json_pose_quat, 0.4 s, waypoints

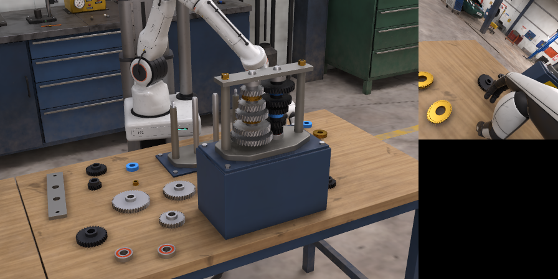R 475 435 852, 0 0 -100, 88 47 0, 63, tips 21 25 177, 34 109 178, 9 109 178, -14 57 94, -30 56 85. Base. Camera 2159 -73 1676, -90 13 -43, 16 99 -2
{"arm": {"position": [0.475, 0.435, 0.852], "rotation": [0.001, 0.514, 0.858, -0.001], "gripper": 0.063, "thumb": [0.021, 0.025, 0.177], "index": [0.034, 0.109, 0.178], "middle": [0.009, 0.109, 0.178], "ring": [-0.014, 0.057, 0.094], "little": [-0.030, 0.056, 0.085]}, "base": [0.000, 0.000, 0.000]}

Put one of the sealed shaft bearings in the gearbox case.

{"arm": {"position": [0.405, 0.388, 0.854], "rotation": [0.000, 0.554, 0.832, 0.000], "thumb": [0.021, 0.024, 0.177]}}
